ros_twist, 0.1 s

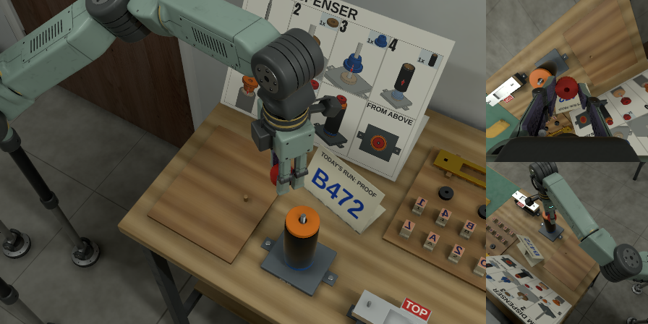R 809 -52 232, 0 0 -100, -56 83 0, 38. Camera 871 -544 1005, -14 54 -83, 98 19 -4

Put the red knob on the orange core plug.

twist: {linear: {x: 0.030, y: -0.041, z: -0.002}, angular: {x: 0.01, y: 0.02, z: 0.74}}
gripper: {position: 0.030}
